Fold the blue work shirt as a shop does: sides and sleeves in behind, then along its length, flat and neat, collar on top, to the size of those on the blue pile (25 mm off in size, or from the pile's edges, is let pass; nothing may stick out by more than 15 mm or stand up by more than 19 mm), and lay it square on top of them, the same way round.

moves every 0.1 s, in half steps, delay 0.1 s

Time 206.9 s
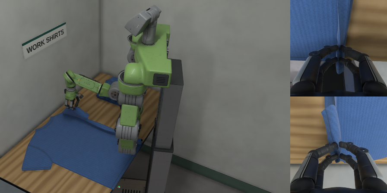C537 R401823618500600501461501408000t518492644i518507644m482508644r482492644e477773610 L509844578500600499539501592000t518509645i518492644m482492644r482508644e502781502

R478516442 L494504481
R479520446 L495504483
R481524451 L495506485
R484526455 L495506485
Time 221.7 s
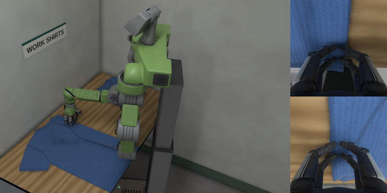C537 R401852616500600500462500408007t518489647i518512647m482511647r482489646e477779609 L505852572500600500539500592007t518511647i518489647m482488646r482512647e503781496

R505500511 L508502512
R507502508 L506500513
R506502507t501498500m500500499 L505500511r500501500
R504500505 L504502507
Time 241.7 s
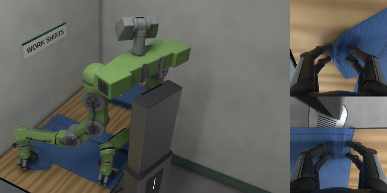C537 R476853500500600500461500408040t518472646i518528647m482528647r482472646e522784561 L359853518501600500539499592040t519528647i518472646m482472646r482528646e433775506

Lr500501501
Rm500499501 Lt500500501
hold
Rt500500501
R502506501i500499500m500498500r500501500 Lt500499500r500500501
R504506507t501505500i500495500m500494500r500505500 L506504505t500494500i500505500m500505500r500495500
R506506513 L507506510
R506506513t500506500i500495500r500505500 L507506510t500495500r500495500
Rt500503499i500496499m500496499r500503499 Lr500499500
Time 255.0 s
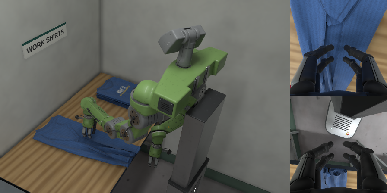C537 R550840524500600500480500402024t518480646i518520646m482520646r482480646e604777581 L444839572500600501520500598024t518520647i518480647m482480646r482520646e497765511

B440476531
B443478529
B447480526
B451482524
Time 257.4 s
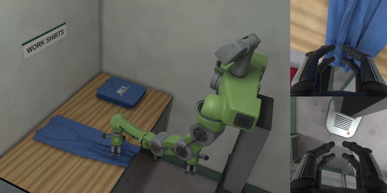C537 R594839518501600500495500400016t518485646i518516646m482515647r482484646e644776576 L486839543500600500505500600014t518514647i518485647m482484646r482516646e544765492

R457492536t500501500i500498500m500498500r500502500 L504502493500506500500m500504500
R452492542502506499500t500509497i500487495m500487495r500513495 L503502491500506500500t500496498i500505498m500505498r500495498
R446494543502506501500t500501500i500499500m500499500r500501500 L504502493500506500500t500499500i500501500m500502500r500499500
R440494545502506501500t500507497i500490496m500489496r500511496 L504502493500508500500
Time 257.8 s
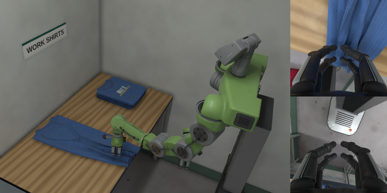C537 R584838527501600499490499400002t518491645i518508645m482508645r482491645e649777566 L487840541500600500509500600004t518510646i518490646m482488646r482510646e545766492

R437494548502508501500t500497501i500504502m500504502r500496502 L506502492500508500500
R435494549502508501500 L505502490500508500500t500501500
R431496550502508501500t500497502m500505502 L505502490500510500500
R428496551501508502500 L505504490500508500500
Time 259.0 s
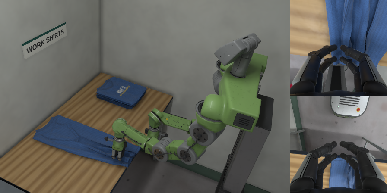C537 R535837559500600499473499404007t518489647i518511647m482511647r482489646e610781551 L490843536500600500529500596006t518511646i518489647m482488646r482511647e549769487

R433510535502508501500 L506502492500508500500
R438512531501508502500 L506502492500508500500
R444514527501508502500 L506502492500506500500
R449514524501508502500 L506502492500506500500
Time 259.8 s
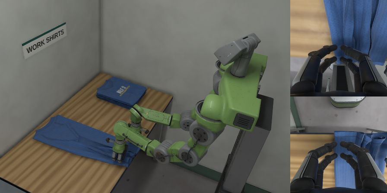C537 R510843571501600500462500407007t518489647i518511647m482511647r482489646e585776557 L491844533500600500538500593006t518511646i518489647m482488646r482511647e551771485

R489502505
R498498501
hold
hold
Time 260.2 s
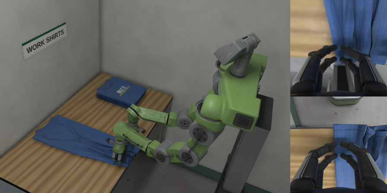C537 R507844572500600500461500408007t518489647i518511647m482511647r482489646e584776557 L491844533500600500539500592006t518511646i518489647m482488646r482511647e551771485

R500504500 L500504500
R498510501 L498510501
R496514501 L499516502
R496516501 L499518502
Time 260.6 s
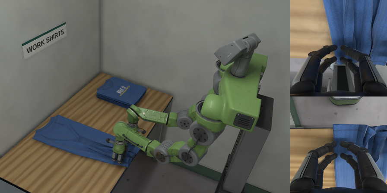C537 R507846572500600500461500408007t518489647i518511647m482511647r482489646e583775558 L491846533500600500538500592006t518511646i518489647m482488646r482511647e550771485

R496518501 L497518505
R498518501 L497518505
R496512499 L497514503500502500500
R499512498 L498510501
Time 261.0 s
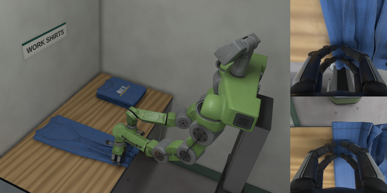C537 R506850573500600500461500408007t518489647i518511647m482511647r482489646e581775558 L490850534500600500539500592006t518511646i518489647m482488646r482511647e548770487

R500504500 L500504500
hold
L502498499501500502500
hold
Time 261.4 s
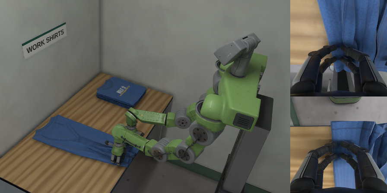C537 R506851573500600500461500408007t518489647i518511647m482511647r482489646e581775558 L489851535500600500539500592006t518511646i518489647m482488646r482511647e548770487

hold
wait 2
R500498500
hold
hold
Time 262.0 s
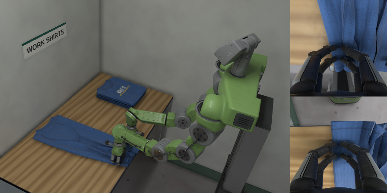C537 R505851573500600500461500408007t518489647i518511647m482511647r482489646e580775558 L489851535500600500539500592006t518511646i518489647m482488646r482511647e548770487

hold
R502500499 L502500499
hold
R502500499 L502500499
R502502499 L502502499
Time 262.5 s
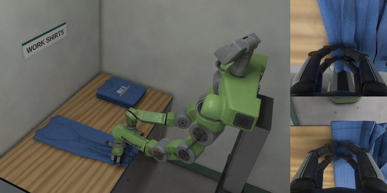C537 R505851573500600500461500408007t518489647i518511647m482511647r482489646e580775558 L489851535500600500539500592006t518511646i518489647m482488646r482511647e548770487

hold
hold
R502500499 L501498498
L500500494
R502500499 L497502490
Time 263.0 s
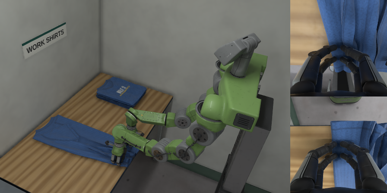C537 R505852573500600500461500408007t518489647i518511647m482511647r482489646e580775558 L489852534500600500539500592006t518511646i518489647m482488646r482511647e548770487

L497500489i500499500
L498500488
L498502486
R502502499 L495502485
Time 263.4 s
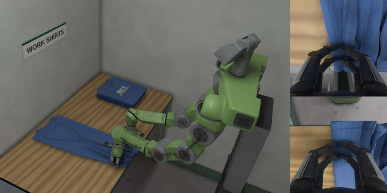C537 R505852573500600500461500408006t518489647i518511647m482511647r482489646e580775558 L488852532500600500539500592006t518511646i518489646m482489646r482511647e548771486

L495502485
R502500499 L495502483
L495502483i500498501
L495502483
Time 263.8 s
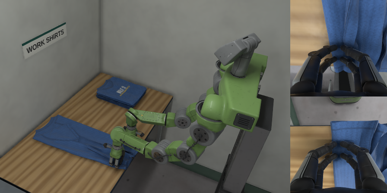C537 R505852573500600500461500408006t518489647i518511647m482511647r482489646e580775558 L487852529500600500539500592006t518511646i518489646m482489646r482511647e548771485

L496502480
Ri500501499 L496502480
L495502483i500498501
Rr500500501 L495502485t500500501m500500501
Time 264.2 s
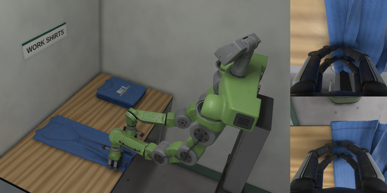C537 R505852573500600500461500408007t518489647i518511646m482511647r482489646e580775558 L486852526500600500539500592006t518511646i518489646m482489646r482511647e548771483

L495502485
Ri500500501 L495502485
L497504484i500497501
Rr500499500 L498504486
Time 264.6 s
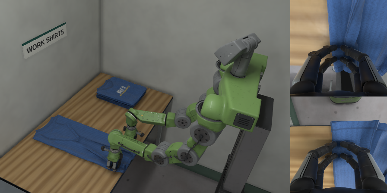C537 R505852573500600500461500408007t518489647i518512646m482511647r482489647e580775558 L484852523500600500539500592006t518512647i518489646m482489647r482511647e548772482

L498502488
L500502492t500499499
Li500498501m500499500
hold
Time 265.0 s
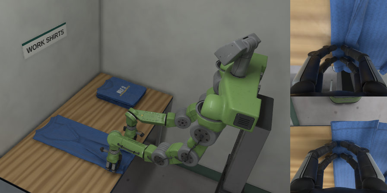C537 R505852573500600500461500408007t518489647i518511646m482511647r482489647e580775558 L483852521500600500539500592007t518511647i518488647m482489647r482511647e548772481

Rr500499500
Li500498501
L503504497501500498500m500499500
L503504495507498496500
L501506496507498496500
Li500498501
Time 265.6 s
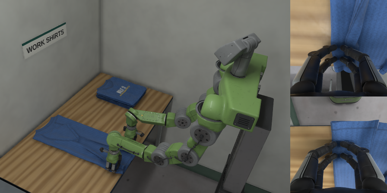C537 R505852573500600500461500408007t518489647i518511646m482511647r482489646e580775558 L483852521501600503539496592006t518511646i518489646m482489646r482511647e547772480

R502502499 L503506497r500501501
Lm500498501
Ri500500501 L504508499
hold
Li500497502
Rr500499501
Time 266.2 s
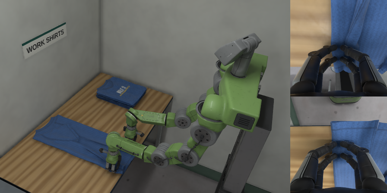C537 R505852573500600500461500408006t518489647i518511647m482511647r482488647e580775558 L483852521502600504539496592006t518511646i518489647m482489646r482511647e547772480

Lt500501500m500498501
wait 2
Ri500501500 Lt500517500r500508499
Lt500523503r500513502
Lt500528504r500518504
Ri500501500 Lt500528501r500518504
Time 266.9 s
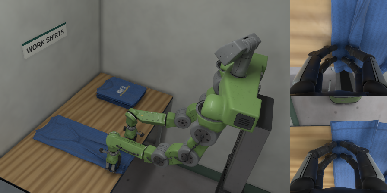C537 R505852573500600500461500408006t518489647i518511647m482511647r482488647e580775558 L483852521502600504538496592025t518531649i518490646m482489646r482519647e547772480

Lt500526499r500518503
Rr500500499 Lt500522498r500518502
Lt500514499r500518502
L504508499500500500500t500509500r500518502
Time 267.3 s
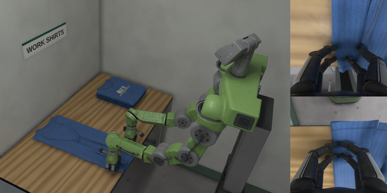C537 R505852573500600500461500408007t518489647i518511646m482511646r482489646e580775558 L483852521502600504539495592052t518558648i518491646m482488647r482527649e547771480

Lt500507500r500518501
Lt500507500r500518501
Lt500508499r500518500
Lt500508498r500518499
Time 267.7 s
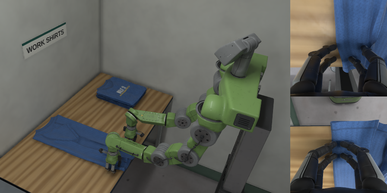C537 R505852573500600500461500408006t518489647i518511646m482511646r482489646e580775558 L483852521503600505539494592065t518568648i518487648m482487647r482540649e547772480

R502500499 Lt500509498r500518499
Lt500508498r500518498
Lt500507498r500514498
Rm500501501r500500501 Lt500508497r500511498
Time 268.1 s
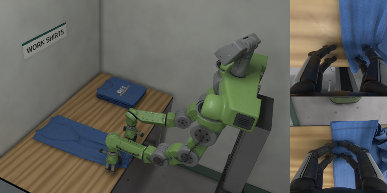C537 R505852573500600500461500408006t518489647i518511646m482511646r482489646e580775558 L483853521502600505539495592075t518578645i518487648m482487647r482560648e547772480

Lr500509499
Lr500507499
Lr500506499
Lr500506499
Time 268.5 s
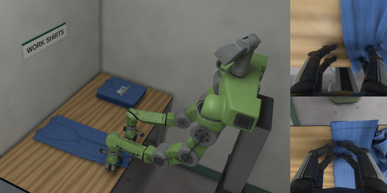C537 R505852573500600500461500408006t518489647i518511646m482511647r482489647e580775558 L483853521502600504539495592081t518584643i518487648m482487647r482568647e547772480

Lr500506499
Lr500506499
Rm500501500 Lr500506499
Lr500506498
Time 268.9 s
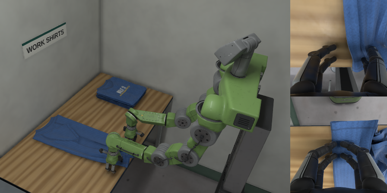C537 R505852573500600500461500408006t518489647i518511646m482511647r482489647e580775558 L483853521502600504539495592081t518584643i518487648m482487647r482578645e547772480

Ri500502501
Rr500500499 Lr500503499
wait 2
Rm500501500 L504488501
L507478502498500501500
L509470508496500501500
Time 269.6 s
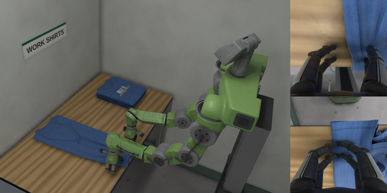C537 R505852573500600500461500408007t518489647i518511647m482511646r482489646e580775558 L484851521502600504539496592082t518584643i518486648m482487647r482581644e548772480

Rr500500501 L512466511496500501500
L515472514496500501500
L514482519496500501500
Rm500501501 L510492512
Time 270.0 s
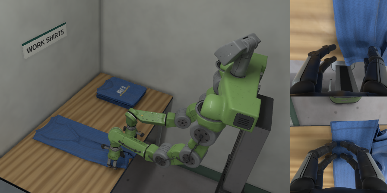C537 R505852573500600500461500408007t518489647i518511647m482512646r482489647e580775558 L486845524500600501539499592082t518584643i518486648m482487647r482581644e550771481

R502498499 L498502494502500499500
L497504490502500499500
Ri500501500
hold
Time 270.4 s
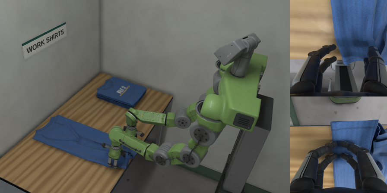C537 R505852573500600500461500408007t518489647i518512647m482512647r482489647e580775558 L486845524501600501539498592082t518584643i518486648m482487647r482581644e550771481

R502500499
L502498501t500486504i500503498m500501499r500489503
L506496507t500480504r500484503
L510496514t500480503r500483502
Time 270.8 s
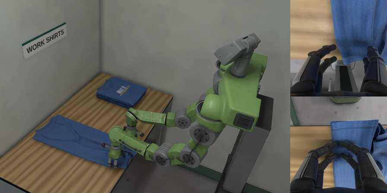C537 R505852573500600500461500408007t518489647i518512647m482512647r482489647e580775558 L486845524501600501539498592068t518572646i518488647m482488647r482572646e550771481

Ri500500501 L514496519t500485500r500487500
L515494523498500501500t500486500r500489500
L515494523t500484500r500489500
L515496521t500483500r500488500
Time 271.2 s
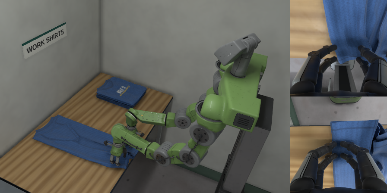C537 R505852573500600500461500408007t518489647i518511647m482512647r482489647e580775558 L489844529500600500538500592048t518552647i518489646m482489646r482556647e551771483

Ri500501500m500500499 L512498517t500485500r500489500
L508502514t500488500r500489500
L507508510t500488500r500488500
Rm500500501 L506514507t500488500r500488500
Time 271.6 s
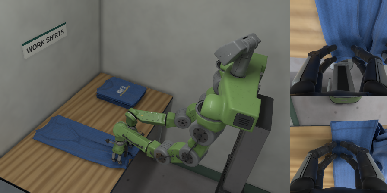C537 R505852573500600500461500408007t518489647i518511647m482511646r482489647e580775558 L491845532500600500538500592031t518535647i518489646m482489646r482543647e551771485

Rm500500501 L503520503t500487500r500488500
L502524501t500487500r500488500
L502522501t500487500r500488500
L502516501501500502500t500488499r500488499
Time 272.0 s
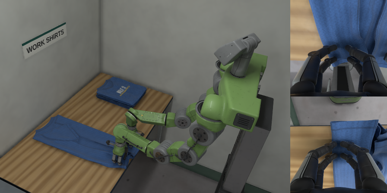C537 R505852573500600500461500408007t518489647i518511647m482511647r482489647e580775558 L491850533500600500538500592015t518519647i518489646m482489646r482529647e550771486

L502508499t500494499r500487499
Lt500496500r500488500
Lt500499500i500501500m500501500r500491500
Ri500500499 Lt500488495i500518492m500518492r500486494
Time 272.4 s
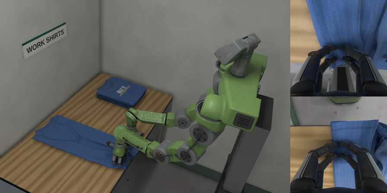C537 R505852573500600500461500408007t518489647i518511647m482511647r482489647e580775558 L491851533500600500539500592007t518512647i518489646m482489646r482516647e550771486

Lt500478489i500531483m500531483r500474486
Lt500481490i500527485m500527485r500479488
R502502499 L502502499t500486493i500520489m500517491r500486493
Ri500501501 Lt500489495i500516492m500513494r500490495
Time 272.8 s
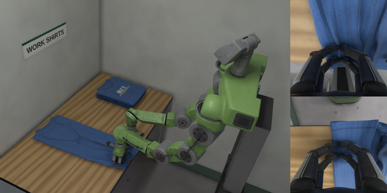C537 R505852573500600500461500408007t518489647i518511646m482511647r482489647e580775558 L491851533500600500539500592000t518509645i518494645m482497643r482511644e550771486

L502502499t500491496i500513494m500510496r500493497
Lt500492497i500511496m500507497r500495498
L501502498t500493498i500509497m500505498r500496499
Rr500499500 L501502496t500494498i500508497m500504498r500497499
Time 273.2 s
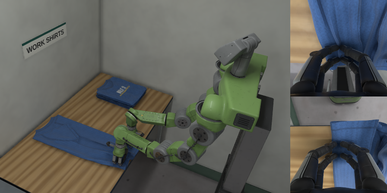C537 R505852573500600500461500408007t518489647i518511646m482511647r482489647e580775558 L491852533500600500539500592000t518509646i518494645m482497644r482512644e550772486

L500504492t500495499i500506498m500502500r500499500
R502502499 L497502490t500496498i500505498m500501500r500500501
Ri500500501m500501500 L497502489t500497499i500503499m500499501r500501501
L498502486r500502500
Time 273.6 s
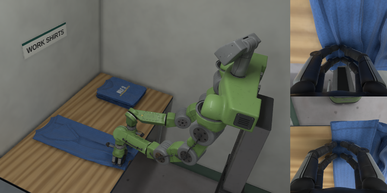C537 R505852573500600500461500408007t518489647i518511646m482511647r482489647e580775558 L491852532500600501538500592000t518509646i518494646m482497644r482513645e550772485

L497502484t500498500i500502500m500498501
L495502483m500498501r500502501
L495502483i500501500m500497501r500502501
Ri500501500 L495502483
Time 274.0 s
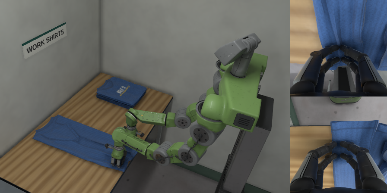C537 R505852573500600500461500408006t518489647i518511647m482511646r482489647e580775558 L489852529500600501539499592000t518510647i518494646m482496645r482515646e550772483

L497502482
L497502482
L494502481
L494502481
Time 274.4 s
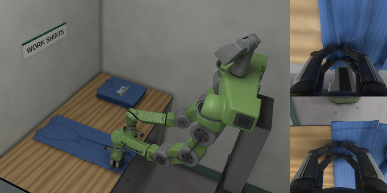C537 R505852573500600500461500408007t518489647i518511647m482511646r482489646e580775558 L488852525500600501539499592000t518510647i518493646m482495645r482516646e550772482

L497502482
R502500499 L497502482t500499499m500499501r500501500
L497502482
L497502484
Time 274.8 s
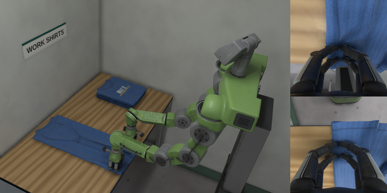C537 R505852573500600500461500408007t518489647i518511647m482512646r482489646e580775558 L486852522500600501538499592000t518510647i518494646m482495646r482517646e550773480

R502502499 L498502486
L497502489
Rm500500501 L497502490
hold
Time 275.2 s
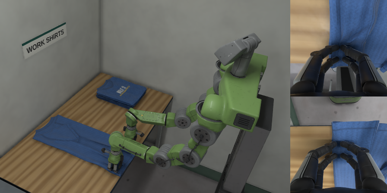C537 R505852573500600500461500408007t518489647i518511647m482511646r482489646e580775558 L486852520500600501539499592000t518510647i518494646m482495646r482518646e550773480

L501500496
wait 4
Rm500501500 L503502497
R506502498 L505502496
R508502498 L507500496
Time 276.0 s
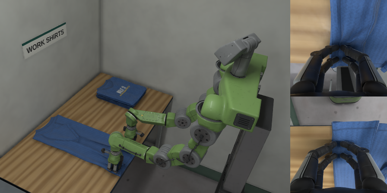C537 R505852573500600500461500408007t518489647i518511647m482511647r482489647e580775558 L486852520500600501539499592000t519510647i518494646m482495646r482518646e550773479

R511502495 L511500495
R513500494 L515502493t500498500
R515502495 L517502493
R515502495 L517502493
